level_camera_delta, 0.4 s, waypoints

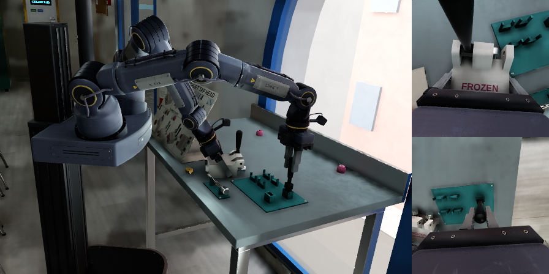R 286 449 1017, -1 100 0, 43 0 -90, 23. L 99 541 1199, 56 83 4, 8 0 -100, 104. Base. Camera 563, 1 34 94, 100 -4 0

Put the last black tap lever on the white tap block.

R500483501500500500477 L500501500500500501490 B500500500
